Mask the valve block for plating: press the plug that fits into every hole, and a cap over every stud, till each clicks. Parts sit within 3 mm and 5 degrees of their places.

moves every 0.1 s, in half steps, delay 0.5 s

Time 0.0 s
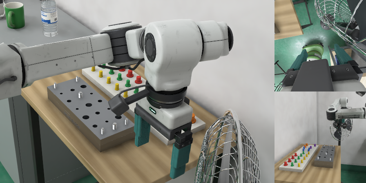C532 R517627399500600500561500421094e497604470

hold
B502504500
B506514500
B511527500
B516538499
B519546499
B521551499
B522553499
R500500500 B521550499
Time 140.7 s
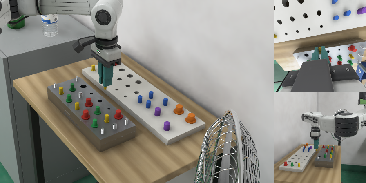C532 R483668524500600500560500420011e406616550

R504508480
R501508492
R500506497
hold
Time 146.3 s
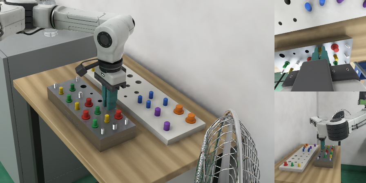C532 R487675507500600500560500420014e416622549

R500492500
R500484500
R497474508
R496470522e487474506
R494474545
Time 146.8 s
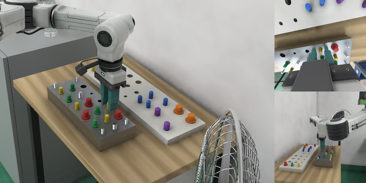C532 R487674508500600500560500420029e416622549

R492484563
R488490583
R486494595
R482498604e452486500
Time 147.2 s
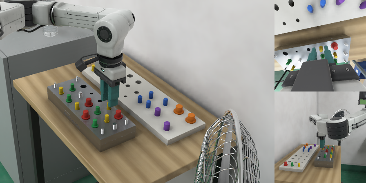C532 R486670510500600500560500420029e415619550

R482500604e457486500
R487500603e467488499
R491498601e480490499
R488500601e486490499
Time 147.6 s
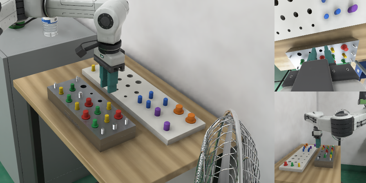C532 R484667526500600499560500420029e406616550

R485504601e489492499
R484502602e493492501
R484502602e501492501
R486512590e506498500
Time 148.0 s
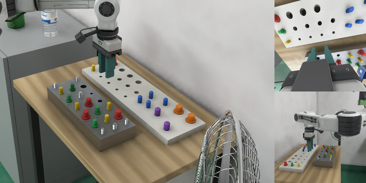C532 R482667548500600499560499420029e400613550

R491522572
R496538547
R498548525
R499546511
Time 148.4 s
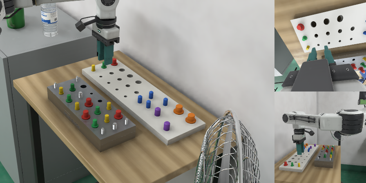C532 R478668570500600499560499420029e398612550

R500538506
R500526503
R500516500
hold
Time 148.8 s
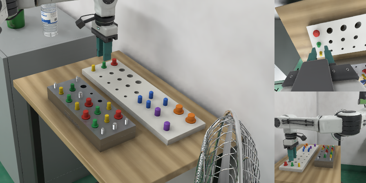C532 R477675581500600499560499420029e401615550

hold
hold
hold
R501500499
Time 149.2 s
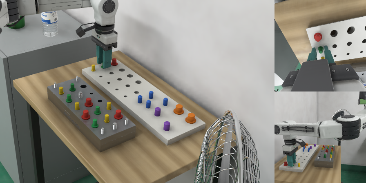C532 R477681582500600500560500420029e401618550

R503500497500500500471
hold
hold
hold
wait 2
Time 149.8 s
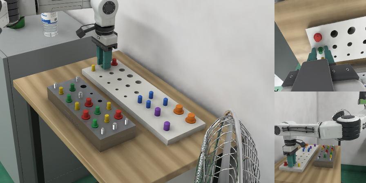C532 R477682582500600500560500420029e402619549

hold
hold
hold
hold
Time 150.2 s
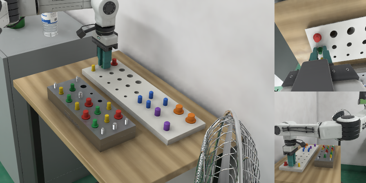C532 R477682582500600500560500420012e402619549

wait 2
R500492500
R500482500
R500468500
R499460499e494474505
R497452484
R497452463
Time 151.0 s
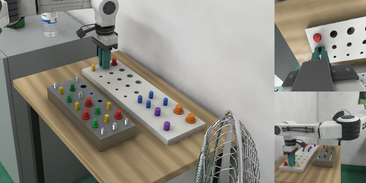C532 R477681582500600500560500420011e402618550

R501464435
R504482414500500500500
R506492401e483502496
R505494397e493502498
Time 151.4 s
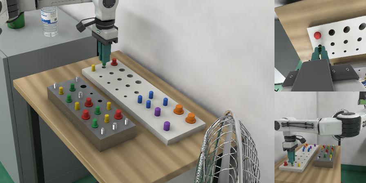C532 R477674581500600500560500420011e400614550

R505496397e499504499
R505498400e504510499
R505498400e510510499
R503504401e514512501
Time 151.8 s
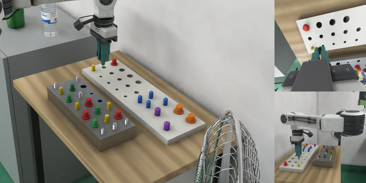C532 R478668564501600501560500420011e396613550

R503502409
R502500418
R501500429
R499502439
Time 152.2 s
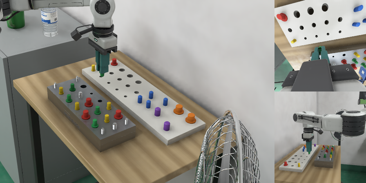C532 R478668543500600501560500420011e397614550

R500504452
R501506465
R501510480
R501510492
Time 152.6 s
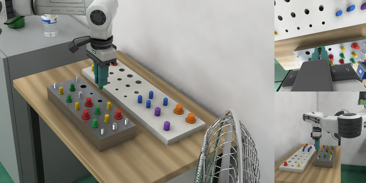C532 R479668525500600501560500420011e401617550

hold
hold
hold
R500504500
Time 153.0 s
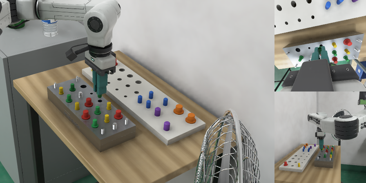C532 R479670517500600500560500420011e404619550

R501508501
R501508501
R500502500
hold
hold
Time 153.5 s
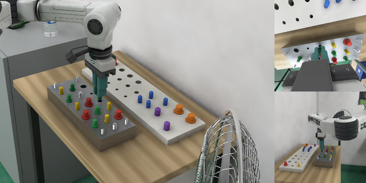C532 R479671517500600500560500420011e404619550

hold
R500500500
hold
R500502500
R500506500
